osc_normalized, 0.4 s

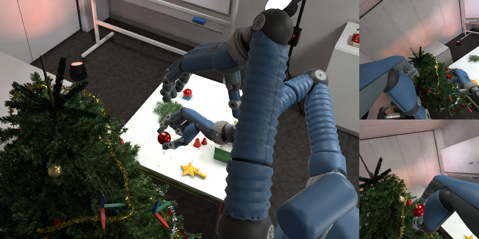R 653 -235 580, 62 47 -63, 71 -68 20, 27, tips 26 39 198, 28 112 200, 11 71 102, -18 68 90. L 416 -46 1030, 0 0 -100, -100 0 0, 154, tips 26 17 196, 37 -167 198, 7 -168 200, -22 -169 194. Camera 84 728 1758, 34 -64 -69, -87 -50 4

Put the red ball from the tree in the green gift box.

[-0.086, -0.493, -0.291, -0.272, 0.014, 0.326, 0.85, 0.000, 0.000, 0.000, 0.000, 0.000, 0.000, 0.000, 0.000, 0.000, 0.000, 0.000, 0.000, -0.011, 0.009, 0.002, 0.000, 0.000, 0.000, -1.00, 0.000, 0.000, 0.000, 0.000, 0.000, 0.000, 0.000, 0.000, 0.000, 0.000, 0.000, 0.000]
